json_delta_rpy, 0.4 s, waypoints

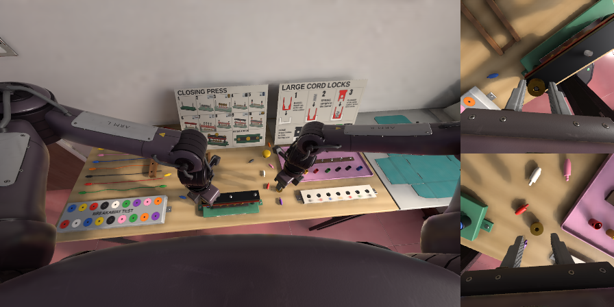R 383 -230 70, -1 0 -100, 61 -79 0, 44. L 313 81 124, 0 0 -100, -61 -79 0, 36. Base. Head -2 56. Camera 126 -3 692, 55 -1 -83, -3 -100 0

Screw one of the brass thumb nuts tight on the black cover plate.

{"right": {"position": {"x": 0.0, "y": 0.1, "z": 0.0}}, "left": {"position": {"x": 0.2, "y": -0.4, "z": 0.2}, "rotation": {"roll": 0.1, "pitch": 0.0, "yaw": 10.6}, "grip": 0.00}, "base": {"forward": 0.0, "left": -0.1, "turn_left": 0.0}, "head": {"pan": -0.1, "tilt": 0.0}}
